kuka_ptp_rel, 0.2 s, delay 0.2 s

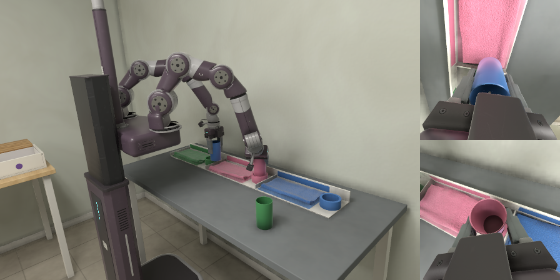R joints 46 31 65 67 87 46 -158, 442 -350 108, 62 39 -68, 53 -85 0, 58. L joints -36 42 35 71 0 31 -55, 419 -68 108, 0 0 -100, -100 1 0, 57. Torso joints 786. Base. Camera -525 -1181 593, 61 74 -28, 76 -65 -7

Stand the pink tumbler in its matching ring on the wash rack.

R: PTP_REL {A1 0.04, A2 1.04, A3 -0.13, A4 -0.81, A5 0.00, A6 -0.01, A7 -0.07}
R: GRIP(48.2)
L: PTP_REL {A1 0.02, A2 0.19, A3 -0.11, A4 -0.20, A5 0.02, A6 0.16, A7 -0.04}
L: GRIP(47.7)
